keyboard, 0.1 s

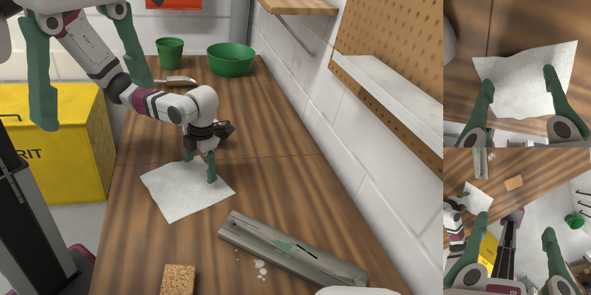R -120 154 276, 0 100 0, -60 0 -80, 100. L -31 560 618, -1 100 1, 65 1 -76, 93. Camera 594, 3 62 78, 100 -5 0

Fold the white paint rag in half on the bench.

L> d3 r4 s20 q1 x37
